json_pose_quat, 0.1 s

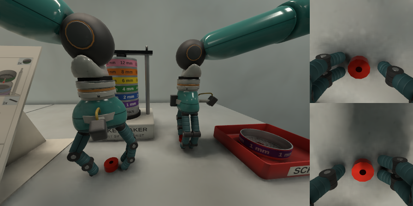R 441 -190 17, 0 1 -100, -97 23 0, 44, tips 0 -31 145, 12 30 146, -12 29 147. L 396 17 17, 0 -2 -100, -9 100 -2, 44, tips 0 31 145, 12 -30 147, -12 -30 147. Base. Head -16 14. Camera 191 -26 200, 93 -27 -25, -28 -96 0
{"right": {"position": [0.441, -0.190, 0.017], "rotation": [0.001, -0.621, 0.784, 0.003], "gripper": 0.044, "thumb": [0.000, -0.031, 0.145], "index": [0.012, 0.030, 0.146], "middle": [-0.012, 0.029, 0.147]}, "left": {"position": [0.396, 0.017, 0.017], "rotation": [0.001, -0.044, 0.999, -0.011], "gripper": 0.044, "thumb": [0.000, 0.031, 0.145], "index": [0.012, -0.030, 0.147], "middle": [-0.012, -0.030, 0.147]}, "base": [0.000, 0.000, 0.000], "head": [-0.279, 0.251]}

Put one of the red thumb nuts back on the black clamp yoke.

{"right": {"gripper": 0.037, "thumb": [0.000, -0.026, 0.145], "index": [0.012, 0.025, 0.146], "middle": [-0.012, 0.024, 0.147]}, "left": {"gripper": 0.037, "thumb": [0.000, 0.026, 0.145], "index": [0.012, -0.025, 0.147], "middle": [-0.012, -0.025, 0.147]}, "head": [-0.277, 0.251]}
